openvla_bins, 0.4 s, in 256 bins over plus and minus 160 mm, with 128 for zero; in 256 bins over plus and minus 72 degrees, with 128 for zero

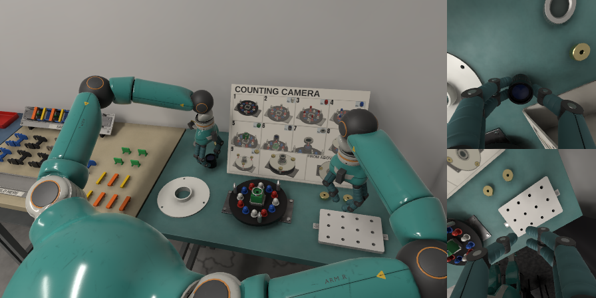R 299 130 812, 10 75 65, 70 41 -58, 13, tips 0 -15 146, 12 15 146, -12 15 147. L -44 33 1127, 9 75 65, 69 -52 50, 30, tips 0 24 145, 12 -23 147, -12 -23 147. Base. Camera 789, -9 -75 -65

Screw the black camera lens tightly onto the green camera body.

128 128 128 128 128 128 27 128 128 128 128 128 128 128 128 128 127 123 122 128 127 127 30 128 126 127 128 128 128 128 129 128 128 128 128
